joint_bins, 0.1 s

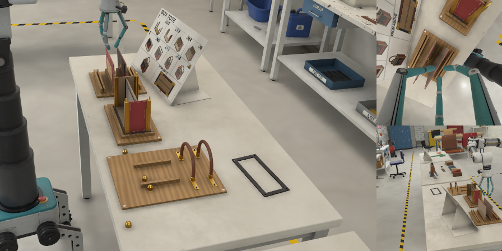R joints 96 19 -103 98 -86 78 84, 437 44 182, -1 0 -100, -99 12 1, 28, tips 0 -21 199, 17 10 199, -18 11 200. Torso joints 482. Base. Camera -89 -1647 909, 41 75 -53, 90 -43 8

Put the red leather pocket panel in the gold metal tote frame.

125 126 127 126 126 126 128 41 128 128 128 128 128 128 128 128 128 128 128 128 128
